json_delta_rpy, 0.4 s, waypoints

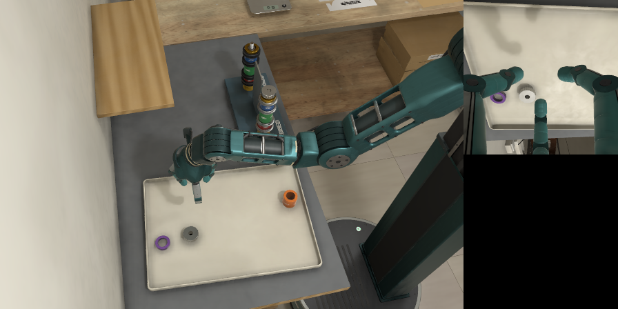R 615 -104 114, -2 -2 -100, -86 51 1, 51, tips 0 -34 152, 29 17 152, -30 17 152. Base. Camera 645 484 1124, -12 -55 -83, -98 19 2

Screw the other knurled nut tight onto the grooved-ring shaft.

{"arm": {"position": {"x": 31.4, "y": 92.5, "z": -47.1}, "rotation": {"roll": 0.8, "pitch": -1.3, "yaw": 17.4}, "thumb": {"thumb_x": 0.0, "thumb_y": -0.1, "thumb_z": 0.0}, "index": {"index_x": -0.5, "index_y": -0.3, "index_z": -0.1}, "middle": {"middle_x": 0.1, "middle_y": 0.4, "middle_z": -0.1}}}
